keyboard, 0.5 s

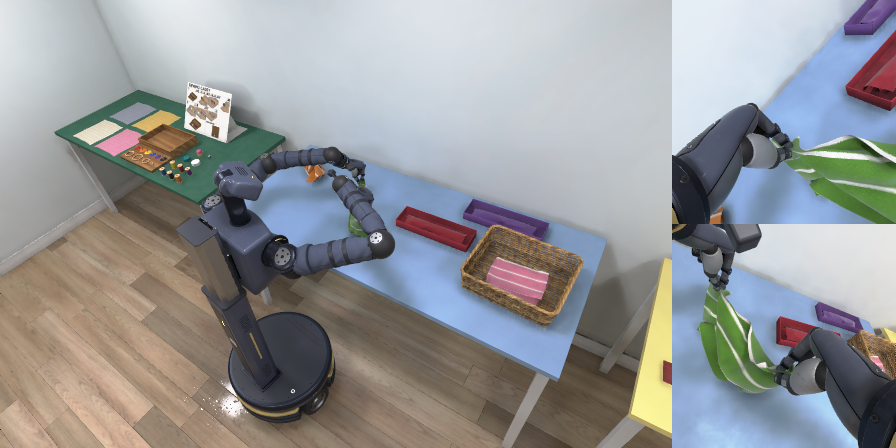R -13 1128 1285, -10 99 10, 84 2 55, 0, tips 14 39 125, 16 53 126, 7 44 67, -10 42 60, -21 41 54. L -7 1173 1519, 9 100 -1, -82 7 -57, 0, tips 11 -41 125, 19 -51 126, 7 -45 62, -10 -43 56, -22 -42 51. Base. Camera 1336, -7 69 72, 99 10 0

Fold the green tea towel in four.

R> d31 r36 w53 i1 q1 l4 L> a45 r53 w42 i1 q10 l2
